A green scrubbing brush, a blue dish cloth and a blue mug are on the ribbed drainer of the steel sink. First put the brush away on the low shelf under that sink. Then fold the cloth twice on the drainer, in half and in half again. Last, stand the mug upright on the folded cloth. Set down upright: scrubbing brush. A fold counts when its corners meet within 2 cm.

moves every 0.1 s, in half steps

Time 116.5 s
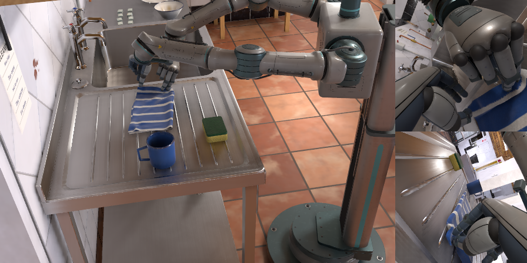C536 R451702601459586469521476405000t513540623i524549619m505551625r492528564l483531556e540643661 L429697602470595499509502400020t515469621i524434623m506434623r492469578l482468570e521652548

L500530504t500502500i500501500m500499500r499500500l500499501
L500524498t500504501r500500501
L500516498i500499501m500498501
L500510500
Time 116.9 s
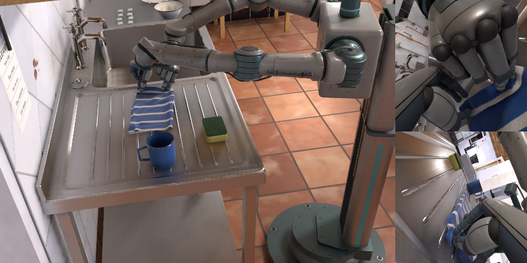C536 R451702600459586469521476405000t513540623i524549619m505551625r492528564l483531556e540643661 L429702603470595498509501400021t515470621i524434623m506434623r491469578l482468570e521654548

hold
hold
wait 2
L500504500
L498506500
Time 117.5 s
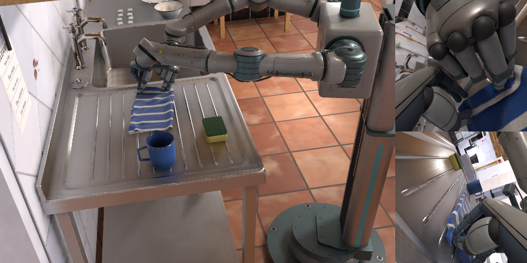C536 R451702601459586469521476405000t513540623i524549619m505551625r492528564l483531556e540643661 L429703603470595498509501400022t515470622i523434623m506433623r492469578l482467570e521655548

L498508500
L500508502
L500508502
L500500500i501498500
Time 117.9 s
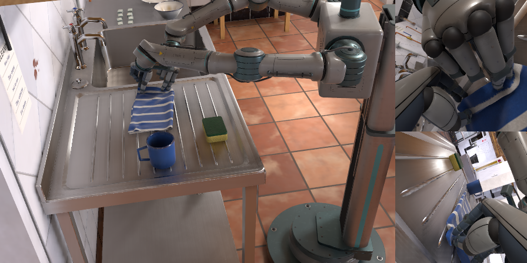C536 R451702601459586469521476405000t513540623i524549619m505551625r492528564l483531556e540643661 L429704603470595498509501400021t515470622i523435623m506433623r492469578l482467570e521655548

Li501498500
hold
Li500500499
hold
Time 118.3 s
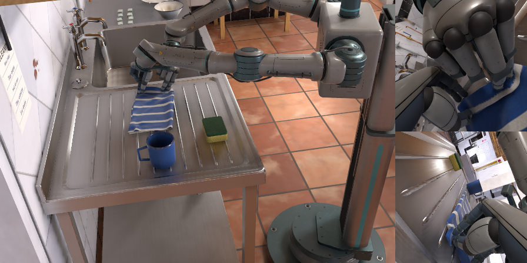C536 R451702601459586469521476405000t513540623i524549619m505551625r492528564l483531556e540643661 L429703603470595498509501400023t515471622i524433623m506433623r492469578l482467570e521655548

hold
Lt500496500i500503500m500505500
L500502498i500502501
L500502494t500496500m500505500
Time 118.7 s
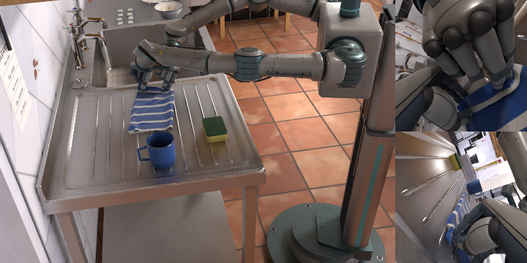C536 R451702601459586469521476405000t513540623i524549619m505551625r492528564l483531556e540643661 L429703603470595498509501400017t515468622i524435623m506437623r492469578l482467570e521655548

L500504492502502500500t500496501i500505500m500505500
L500504494t500496500i500507499m500505500
L500502494502500500500t500496500m500505500
L500502494t500496500i500505499m500506500
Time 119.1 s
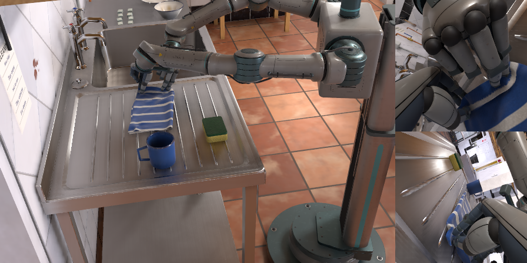C536 R451702601459586469521476405000t513540623i524549619m505551625r492528564l483531556e540643661 L429704602470595500509502400007t515464622i524441622m506443623r492469578l482467570e521655546

L500502496t500496500i500505499m500506500
L500502496t500496500i500505499m500506500
L500504496502500500500t500495500i500505499m500507499
Lt500494500i500505499
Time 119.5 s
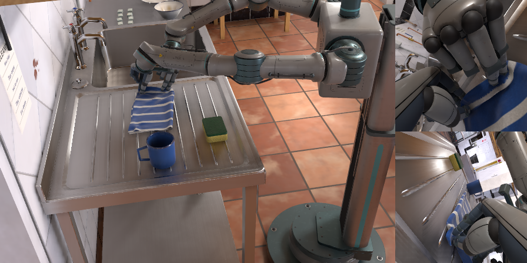C536 R451702601459586469521476405000t513540623i524549619m505551625r492528564l483531556e540643661 L429703601469595500509503400001t515462623i524445621m507446625r492469578l482467570e521655544

Lt500498499i499506498m500504498
L498504500t501493497i499503499m499507497
Lt503480492i497509497m498514494r500501497l501501498
Lt504469484i496514494m497519490r500501496l501501496
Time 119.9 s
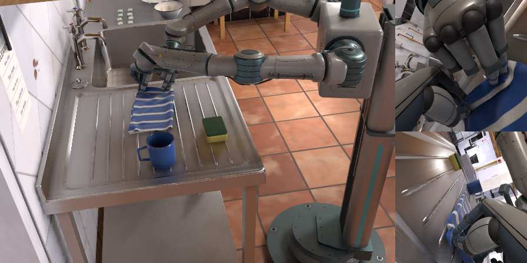C536 R451702601459586469521476405000t513540623i524549619m505551625r492528564l483531556e540643661 L429703601470595501509503400000t514462623i524447621m507447625r492469578l482468570e521655544

Lt506464480i495516493m497522488r500501496l502501496
Lt506463479r500501496l502500496
Li493512494r500501496l502500496
Li494513493r500501496l501501496
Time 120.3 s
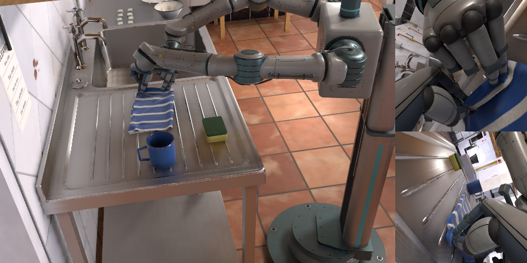C536 R451702601459586469521476405000t513540623i524549619m505551625r492528564l483531556e540643661 L429703601470595501509503400000t514462623i525450620m506448625r492470573l483469564e521655544

Li495514493r500501496l501501496
Lm497522487r500501496l500501496
R500498500 L500502500r500501496
R500494498 L500496498r500501496l500500498
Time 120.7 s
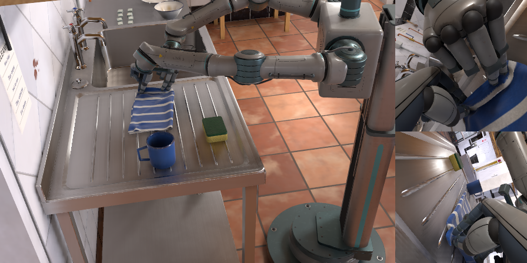C536 R451702601459586469522476405000t513540623i524549619m505551625r492528564l483531556e541642661 L429703601469595501509503400000t514462623i522449620m507448625r492472569l483470559e521655543

R498486496502502500500 L498486496500502500500i497515493r500500496l500499498
R498474492 L498472494
R500464490504504500500 L500462492r500500497
R500460490504504502500 L502456488500500502500r500500497
